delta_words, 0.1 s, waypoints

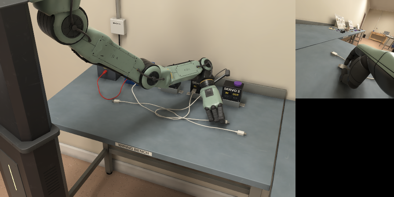R 322 856 1150, 36 89 -27, -19 -21 -96, 4, tips 22 40 128, 24 73 130, 8 52 90, -13 48 80. Base. Camera 861, 0 54 84, 100 0 0

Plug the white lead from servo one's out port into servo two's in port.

R left 2 down 4 tipaway 9 cw 1 open 1t500500500i500501500m500500500r500500500 B500500500
